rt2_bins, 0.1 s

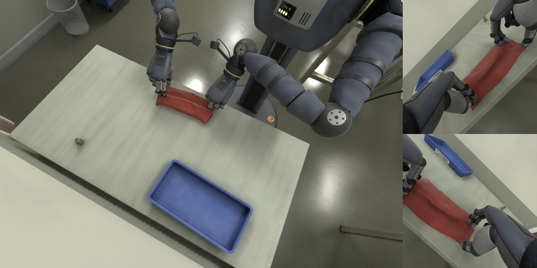R 451 -275 906, 9 3 -100, 96 27 10, 37, tips 15 22 124, 23 79 125, 6 70 125, -10 40 66, -21 39 59. L 407 -94 895, 7 -1 -100, -99 11 -7, 0, tips 15 -43 123, 24 -48 125, 5 -48 125, -10 -43 56, -22 -42 51. Camera 756 48 1536, -33 -16 -93, -54 84 5

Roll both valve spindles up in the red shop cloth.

0 125 128 128 128 128 128 201 128 128 128 128 130 128 128 127 128 128 128 128 128 128 128 126 128 128 128 128 128 255 128 128 128 128 128 128 128 128 128 128 128 128 128 128 128
